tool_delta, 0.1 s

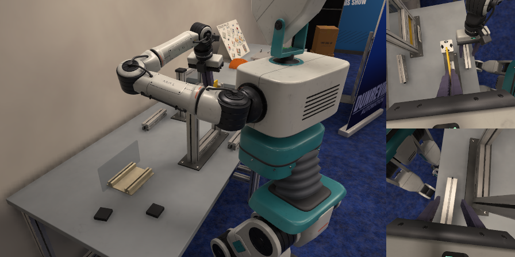R 204 620 1091, -17 93 -31, -87 0 49, 66. L 65 413 1057, 16 94 30, 88 0 -47, 4. Base. Camera 682, -1 49 87, 100 1 0

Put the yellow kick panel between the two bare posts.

R500500500 L485501539500500500496
